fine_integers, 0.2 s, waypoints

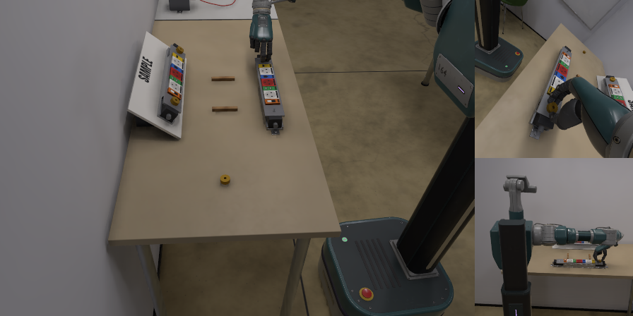R 395 -529 55, -1 0 -100, 13 99 0, 14, tips 7 33 123, 24 60 124, 6 64 125, -10 43 56, -22 41 51. Base. Camera 670 648 744, -11 -70 -70, -99 14 2
39522,-52880,5471,-2116,-31228,14,1403,701,3268,12289,2430,5980,12408,607,6362,12529,-996,4323,5583,-2175,4150,5089,0,0,0

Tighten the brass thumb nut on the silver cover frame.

39618,-52878,5615,-6154,-30823,2,0,2251,6072,11137,2165,5022,12007,581,4651,11723,-1023,4278,5538,-2102,4062,5154,10,-9,-4
